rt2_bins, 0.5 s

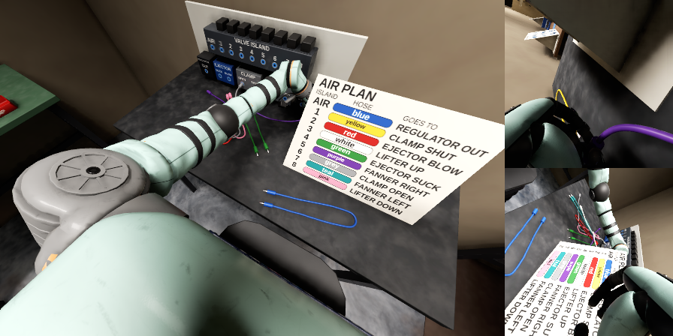R 363 -272 292, 33 -9 -94, 25 97 0, 13, tips 14 22 90, 14 58 91, 5 36 62. L 668 107 50, 40 1 -92, -5 100 -1, 0, tips 16 -27 90, 17 -49 91, 4 -28 76. Base. Head 30 56. Camera 98 34 540, 41 28 -87, 50 -87 -4

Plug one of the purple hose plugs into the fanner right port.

0 128 128 128 128 128 128 214 128 128 128 128 128 128 128 128 128 132 127 128 128 128 128 254 128 128 128 128 128 128 128 128 128 128 128 128 128 128
